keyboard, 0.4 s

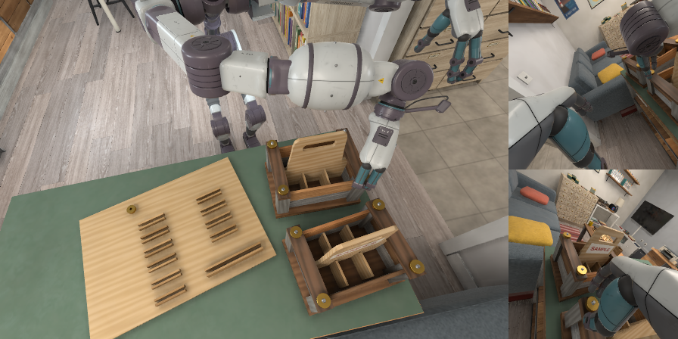R 263 611 328, 0 100 0, -49 0 -87, 42, tips 21 27 153, 33 90 154, 9 89 154. L 477 477 605, 1 100 0, -34 0 94, 119, tips 21 14 152, 30 -130 154, 6 -130 154. Camera 1523, -6 86 50, 100 7 0

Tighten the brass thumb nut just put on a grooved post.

R> d1 w1 x1 thumb 0 1 0 index 0 -2 1 middle 0 -1 1
